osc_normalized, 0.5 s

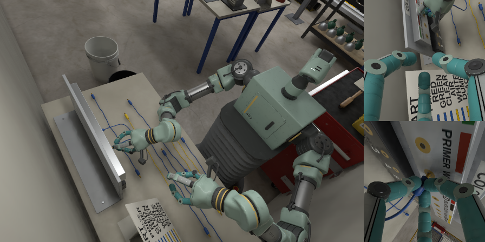R 655 -232 196, 70 -42 -58, 26 -61 75, 9, tips 0 -14 146, 7 4 144, -13 8 147. L 587 38 377, 30 -75 -59, -95 -21 -22, 25, tips 0 21 146, 18 -10 147, -18 -10 146. Base. Camera 788 140 1018, -44 -35 -83, -81 56 20

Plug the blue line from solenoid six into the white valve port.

[0.000, 0.000, 0.000, 0.000, 0.000, 0.000, 0.83, 0.000, -0.039, 0.010, 0.012, 0.005, -0.002, -0.052, 0.032, 0.017, 0.002, 0.000, -0.001, 0.000, 0.000, 0.000, 0.64, 0.000, 0.000, 0.000, 0.000, 0.000, 0.000, 0.000, 0.000, 0.000, 0.000, 0.000, 0.000]
